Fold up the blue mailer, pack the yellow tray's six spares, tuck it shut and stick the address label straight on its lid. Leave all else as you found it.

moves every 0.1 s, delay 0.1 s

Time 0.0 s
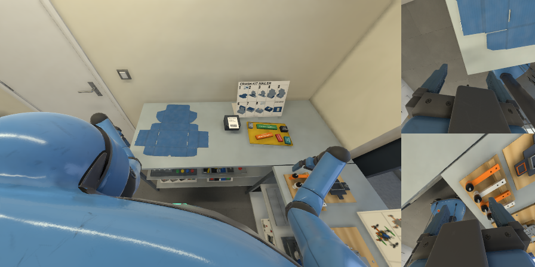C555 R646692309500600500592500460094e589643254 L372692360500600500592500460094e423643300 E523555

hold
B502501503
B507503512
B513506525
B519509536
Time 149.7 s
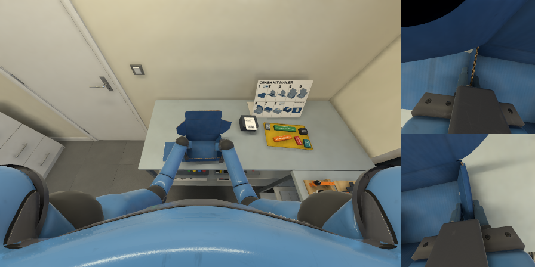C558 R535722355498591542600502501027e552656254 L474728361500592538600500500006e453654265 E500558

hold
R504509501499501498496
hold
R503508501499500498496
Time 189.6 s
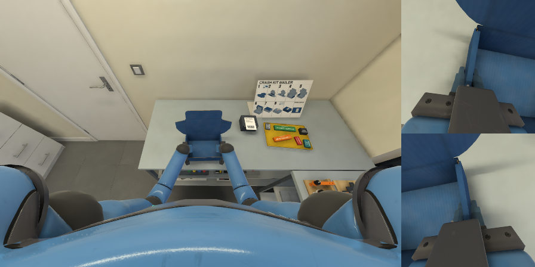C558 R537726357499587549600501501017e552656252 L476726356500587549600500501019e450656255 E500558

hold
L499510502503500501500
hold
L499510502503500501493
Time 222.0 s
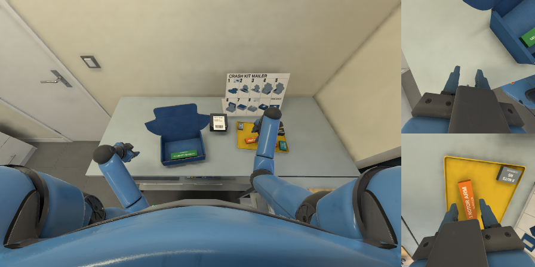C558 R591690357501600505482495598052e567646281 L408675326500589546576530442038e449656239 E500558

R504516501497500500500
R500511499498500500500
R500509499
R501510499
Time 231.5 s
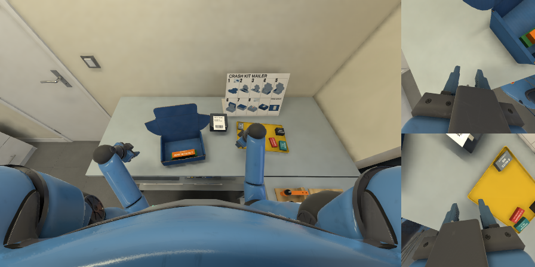C558 R565680342502596528578481559048e555656253 L408675326500589546576530442038e449656239 E500558

R548505508499518501500
R548505508499517502500
R547506508499516502500
R546506509499514503500
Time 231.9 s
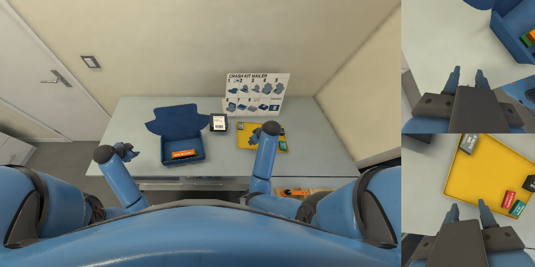C558 R587683345507596526591484537048e560654260 L408675326500589546576530442038e449656239 E500558

R546506510498513504500
R547505510498513504500
R547505510499512504500
R546507510498512504500
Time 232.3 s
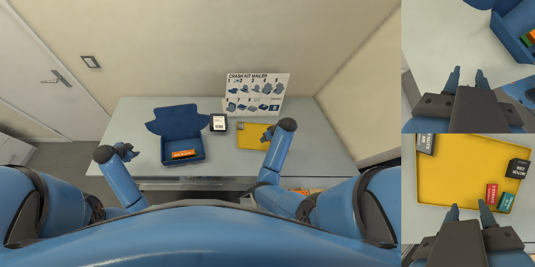C558 R607685349505597522598491518048e570651270 L408675326500589546576530442038e449656239 E500558

R539514508496511504500
R529520505496508504500
R516521502496504503500
R504517501497502502500
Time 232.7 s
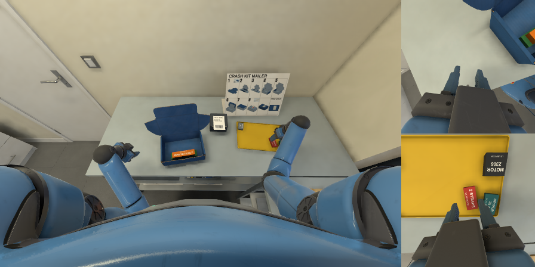C558 R623693352501599516600498505048e578646277 L408675326500589546576530442038e449656239 E500558

R499511500
R498508500
R498510500
R499512500
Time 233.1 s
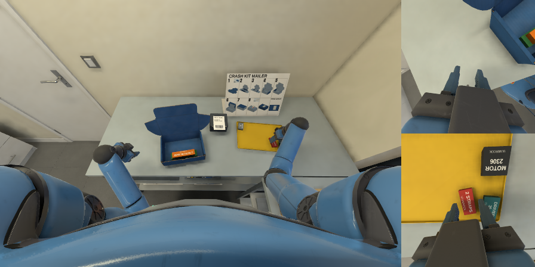C558 R623698352500599514600500503048e578645278 L408675326500589546576530442038e449656239 E500558

R500511500
R499508499
R499504500
hold
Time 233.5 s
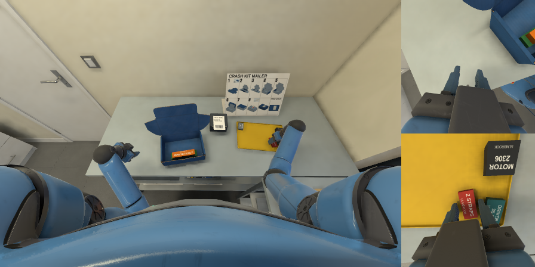C558 R622702352500599514600500504048e578646277 L408675326500589546576530442038e449656239 E500558

hold
R500499500499500500482
hold
hold
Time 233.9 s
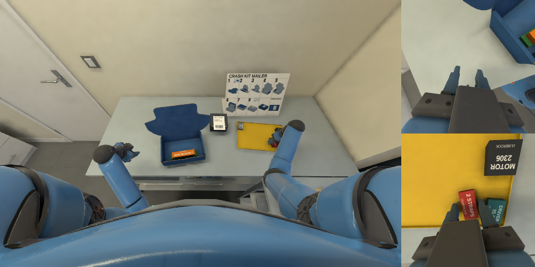C558 R622702352500599513600500504048e578645278 L408675326500589546576530442038e449656239 E500558

hold
R500500499
hold
hold
R500500500500500500496
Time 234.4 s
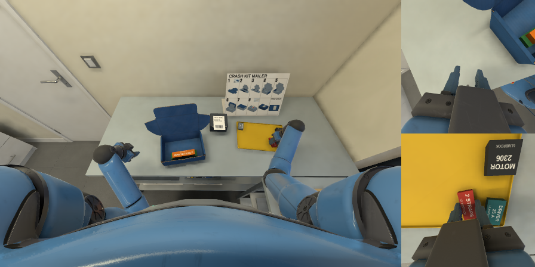C558 R622702352500599513600500504033e578645278 L408675326500589546576530442038e449656239 E500558

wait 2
R500493501
R499486501
R494476499501499500500
R486471496502499499500
